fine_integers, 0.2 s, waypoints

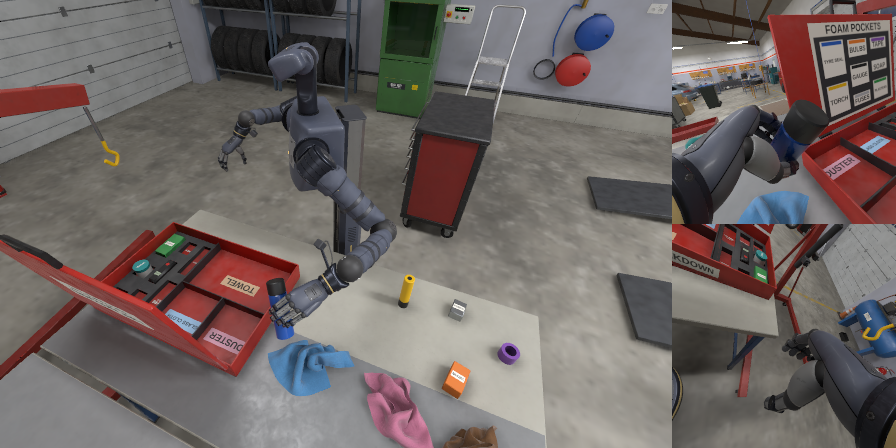R 365 -280 183, 0 0 -100, 92 39 0, 79, tips 15 -1 124, 21 94 126, 4 94 125, -13 95 122, -27 93 108. L 257 589 230, 65 -16 -74, -66 -59 -46, 40, tips 15 -18 124, 20 -73 125, 4 -75 125, -12 -71 121, -28 -72 109. Base. Camera 238 1092 982, -19 -71 -67, -97 26 1
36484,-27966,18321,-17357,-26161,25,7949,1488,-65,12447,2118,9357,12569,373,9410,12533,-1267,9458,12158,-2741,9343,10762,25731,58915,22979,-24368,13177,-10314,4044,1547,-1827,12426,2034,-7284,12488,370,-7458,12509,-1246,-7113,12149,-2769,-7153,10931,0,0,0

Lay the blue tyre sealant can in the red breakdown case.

36481,-27984,18328,-17357,-26159,21,7961,1497,-45,12450,2113,9377,12566,379,9378,12533,-1263,9477,12157,-2790,9585,10653,27808,56129,22490,-23629,14892,-9156,2553,1697,-4689,11633,1954,-5880,12130,404,-6552,12315,-1229,-6736,12064,-2762,-7138,10930,0,0,0
